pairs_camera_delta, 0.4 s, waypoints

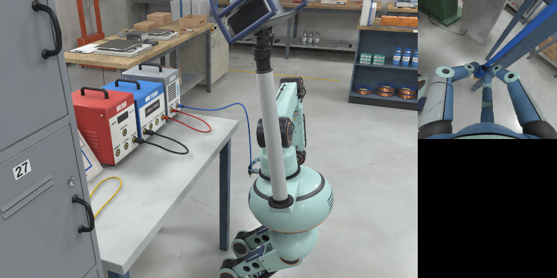R 219 155 2014, -88 28 39, 27 -39 88, 7, tips 0 -24 145, 5 2 147, -5 2 147. Base. Camera 1696, -1 -89 -45

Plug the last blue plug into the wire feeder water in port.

position x=+9 y=-77 z=-57 rotation rx=+7.1 ry=-4.1 rz=-10.7 grip=+32 thumb thumb_x=+0 thumb_y=+30 thumb_z=-17 index index_x=-38 index_y=-21 index_z=-40 middle middle_x=+39 middle_y=-21 middle_z=-41 | base forward=+0 left=+0 turn_left=+0.0
